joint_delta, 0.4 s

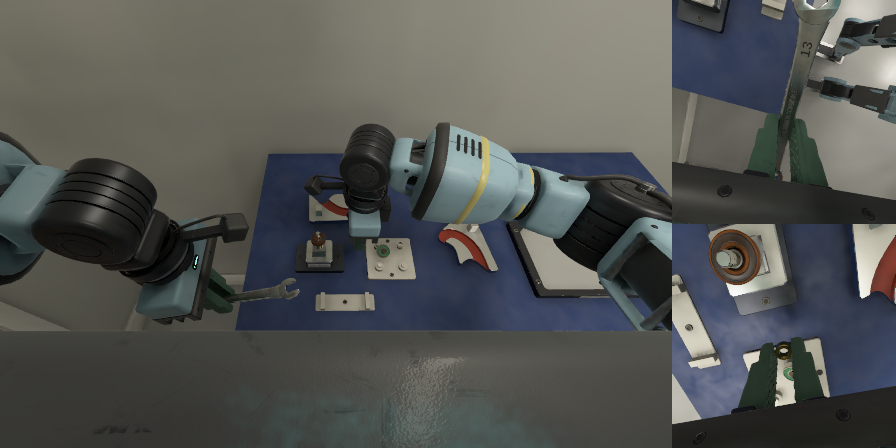R joints 80 19 -81 96 69 -94 -15, 433 -46 60, 0 0 -100, 100 -1 0, 15. L joints 104 55 -99 143 83 -73 3, 278 160 143, 1 -21 -98, -100 -7 0, 12. Torso joints 496. Base. Head 0 54. Camera 115 0 551, 59 0 -81, 0 -100 0

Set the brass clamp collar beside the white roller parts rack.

R475499485480473529487497 L500500500500500500500488 E500500
